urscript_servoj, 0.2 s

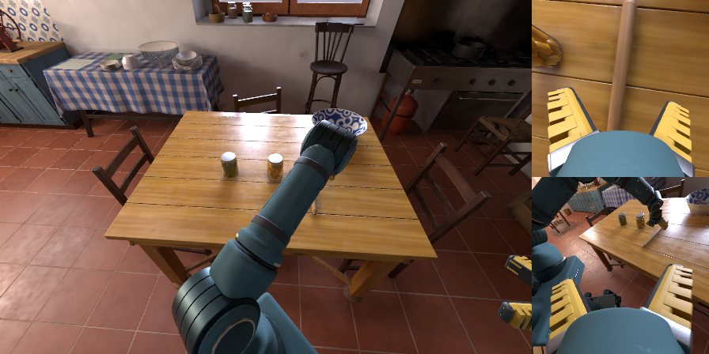R joints 17 24 6 112 47 70 56, 475 -119 349, -8 93 -36, 99 3 -14, 87. L joints 0 63 -33 72 161 -28 45, 675 421 85, 19 37 -91, 70 -70 -14, 87. Torso joints 155. Camera 62 60 759, 46 53 -71, 75 -66 0
servoj([0.2913, 0.4196, 0.1001, 1.9605, 0.8268, 1.2283, 0.9739]) # right
rq_move(1) # right
servoj([0.0069, 1.0990, -0.5725, 1.2587, 2.8070, -0.4971, 0.7895]) # left
rq_move(0) # left
set_torso([0.155])

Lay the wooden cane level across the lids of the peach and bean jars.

servoj([0.2912, 0.4185, 0.1001, 1.9602, 0.8267, 1.2294, 0.9750]) # right
servoj([0.1104, 1.1433, -0.4577, 1.1670, 2.6987, -0.5387, 0.8374]) # left
rq_move(103) # left
